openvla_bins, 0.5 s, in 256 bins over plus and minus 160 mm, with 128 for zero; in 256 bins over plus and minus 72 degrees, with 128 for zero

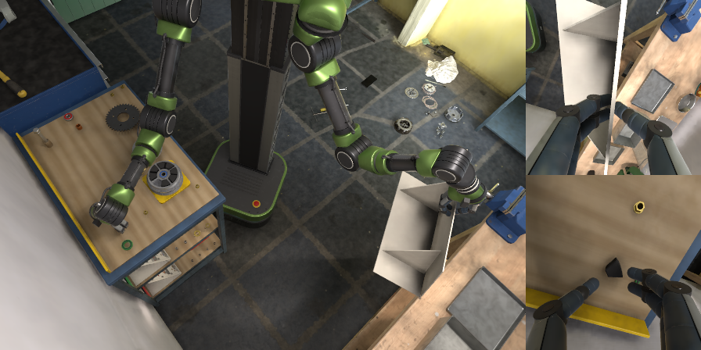R -547 182 1269, -7 44 90, 91 40 -12, 39, tips 0 -28 145, 12 27 146, -12 27 147. L 576 108 1041, 14 52 84, 90 28 -32, 0, tips 0 6 145, 12 -8 146, -12 -8 146. Base. Camera 2176, 7 -44 -89

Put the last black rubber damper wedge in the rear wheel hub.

127 136 146 127 128 128 78 128 128 128 128 128 128 128 128 128 128 128 128 128 128 128 0 128 128 128 128 128 128 128 128 128 128 128 128
